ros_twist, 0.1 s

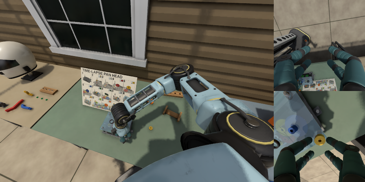R 325 -57 89, -3 11 -99, -98 -20 1, 30, tips 19 -23 131, 19 23 131, -19 21 130, -19 -21 131. L 236 473 371, 0 0 -100, 82 57 0, 40, tips 19 28 131, 19 -28 131, -19 -28 131, -19 27 131. Base. Head -30 48. Camera 120 -38 675, 58 -34 -74, -50 -87 0

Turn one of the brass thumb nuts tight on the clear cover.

right_twist: {linear: {x: -0.023, y: -0.022, z: 0.001}, angular: {x: 0.00, y: -0.05, z: 2.15}}
right_gripper: {position: 0.030}
right_thumb: {thumb_x: 0.000, thumb_y: 0.000, thumb_z: 0.000}
right_index: {index_x: 0.000, index_y: 0.000, index_z: 0.000}
right_middle: {middle_x: 0.000, middle_y: 0.000, middle_z: 0.000}
right_ring: {ring_x: 0.000, ring_y: 0.000, ring_z: 0.000}
left_twist: {linear: {x: 0.000, y: 0.000, z: 0.000}, angular: {x: 0.00, y: 0.00, z: 0.00}}
left_gripper: {position: 0.040}
left_thumb: {thumb_x: 0.000, thumb_y: 0.000, thumb_z: 0.000}
left_index: {index_x: 0.000, index_y: 0.000, index_z: 0.000}
left_middle: {middle_x: 0.000, middle_y: 0.000, middle_z: 0.000}
left_ring: {ring_x: 0.000, ring_y: 0.000, ring_z: 0.000}
cmd_vel: {linear: {x: 0.000, y: 0.000}, angular: {z: 0.00}}
head: {pan: 0.00, tilt: 0.00}
